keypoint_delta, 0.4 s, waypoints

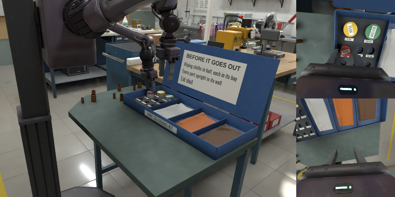R 82 280 952, -1 100 0, 49 0 -87, 53. L 29 484 1367, 14 99 11, 60 0 -80, 47. Base. Camera 562, 1 37 93, 100 -3 0

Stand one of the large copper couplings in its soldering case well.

R499500499501500501503500502 L485472545502500500501500499 B500500500
